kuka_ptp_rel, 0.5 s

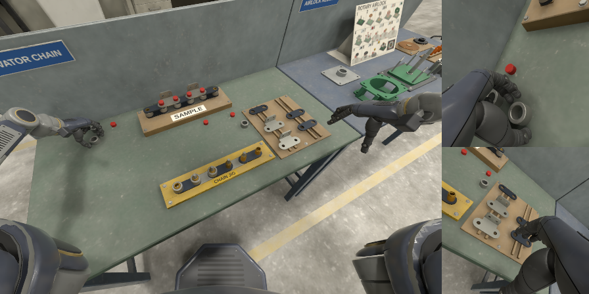R joints 84 68 -60 104 83 -87 -15, 432 -368 1042, 0 0 -100, 90 43 0, 96, tips 15 -12 123, 21 106 124, 4 106 125, -13 107 122, -28 104 102. L joints 71 78 -97 51 111 -48 -48, 550 519 869, 0 0 -100, -96 28 0, 49, tips 15 -15 125, 24 -79 125, 6 -79 125, -10 -40 66, -21 -39 59. Torso joints 583. Base. Head 0 54. Camera 106 1 1435, 58 0 -81, 0 -100 0

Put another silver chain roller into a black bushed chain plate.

L: PTP_REL {A1 0.08, A2 0.00, A3 -0.02, A4 0.11, A5 -0.03, A6 0.02, A7 0.04}
L: GRIP(38.0)
L: SET_thumb({thumb_x -0.3, thumb_y -5.6, thumb_z 0.0})
L: SET_index({index_x 0.0, index_y 5.9, index_z 0.0})
L: SET_middle({middle_x 0.0, middle_y 5.0, middle_z 0.0})
